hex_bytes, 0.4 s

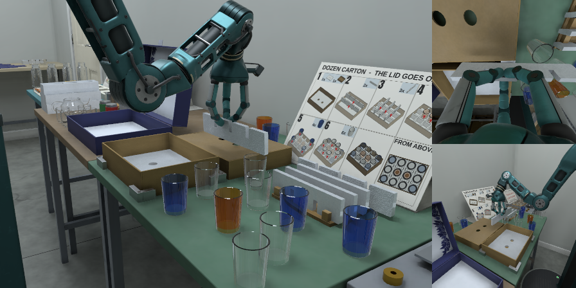R 27 220 967, -4 100 -5, 6 -5 -100, 6, tips 0 -9 149, 7 4 149, -15 9 152. Base. Camera 363, 0 28 96, 100 0 0

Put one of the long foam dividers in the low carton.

4D869980C7D17DD7E6FFF800800800800800800800800800800800800
